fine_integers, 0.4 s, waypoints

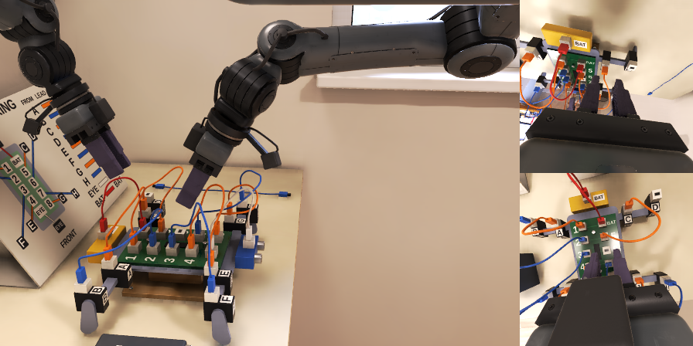R 304 199 150, 7 48 -87, 99 -14 0, 25. L 384 334 169, -6 -48 -88, 99 -14 0, 25. Base. Camera -458 100 504, 92 -2 -38, -2 -100 0
30419,19875,14974,-20779,-18132,-5449,2494,38403,33361,16909,20852,18114,-5287,2494,0,0,0

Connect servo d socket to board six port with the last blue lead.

30286,19591,15460,-20759,-18117,-5445,2494,38488,33573,17596,20790,18067,-5509,2494,47,-18,-4
